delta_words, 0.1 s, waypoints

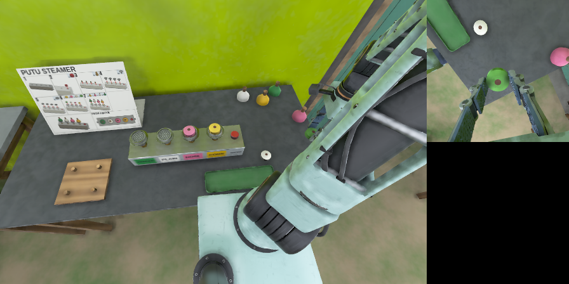R 363 526 348, 1 100 0, 15 0 99, 44. Base. Head -4 60. Camera 1530, 0 87 50, 100 0 0

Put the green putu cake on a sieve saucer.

R left 93 up 9 away 17 tipaway 0 close 3 B499500500
